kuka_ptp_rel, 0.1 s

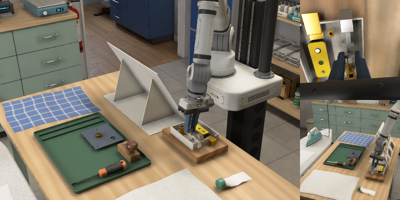R joints -39 28 129 -24 16 152, 409 253 86, 17 0 -98, 98 -1 17, 17. Torso joints 609. Base. Camera 1240 1314 933, -46 -75 -47, -84 54 -2

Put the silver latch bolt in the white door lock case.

PTP_REL {A1 -0.16, A2 0.34, A3 -0.06, A4 -1.21, A5 -0.06, A6 1.32}
GRIP(9.0)
